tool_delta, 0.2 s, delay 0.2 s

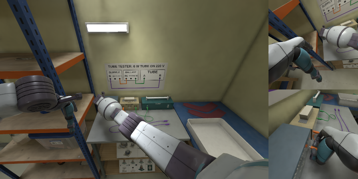R -205 712 773, -16 89 42, 98 18 -1, 1, tips 24 42 133, 27 71 136, 9 56 79. L -305 380 353, 0 100 0, 42 0 -91, 119, tips 21 14 152, 30 -130 154, 6 -130 154. Base. Head -25 31. Camera 743, 0 51 86, 100 0 0

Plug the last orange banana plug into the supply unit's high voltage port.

R500500500500500500508t500496500i498508499m500498511 L500500500
